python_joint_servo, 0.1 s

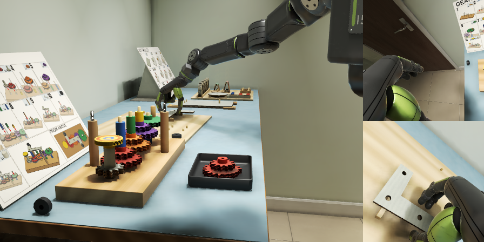R joints 152 112 -147 34 102 -46 -43, 202 -833 854, 0 0 -100, 82 -58 0, 45, tips 15 17 124, 24 77 125, 6 77 125, -10 40 66, -22 39 59. L joints 107 6 -63 95 71 -116 80, 425 -45 1273, 0 0 -100, -100 0 0, 96, tips 15 12 123, 21 -106 124, 4 -106 125, -13 -107 122, -28 -104 102. Torso joints 472. Base. Camera 665 493 1108, -35 -91 -20, -93 36 0
right.servo_j([2.654, 1.949, -2.572, 0.597, 1.781, -0.796, -0.750])
right.gripper.move(0.045)
right.move_thumb(0.015, 0.017, 0.124)
right.move_index(0.024, 0.077, 0.125)
right.move_middle(0.006, 0.077, 0.125)
right.move_ring(-0.010, 0.040, 0.066)
right.move_little(-0.022, 0.039, 0.059)
left.servo_j([1.875, 0.102, -1.093, 1.662, 1.238, -2.016, 1.402])
left.gripper.move(0.096)
left.move_thumb(0.015, 0.012, 0.123)
left.move_index(0.021, -0.106, 0.124)
left.move_middle(0.004, -0.106, 0.125)
left.move_ring(-0.013, -0.107, 0.122)
left.move_little(-0.028, -0.104, 0.102)
torso.move(0.472)
base.move(0.000, 0.000, 0.000)

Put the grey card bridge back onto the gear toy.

right.servo_j([2.686, 1.962, -2.568, 0.588, 1.748, -0.799, -0.759])
right.move_index(0.023, 0.077, 0.125)
right.move_little(-0.021, 0.039, 0.059)
left.servo_j([1.875, 0.103, -1.093, 1.663, 1.239, -2.017, 1.402])
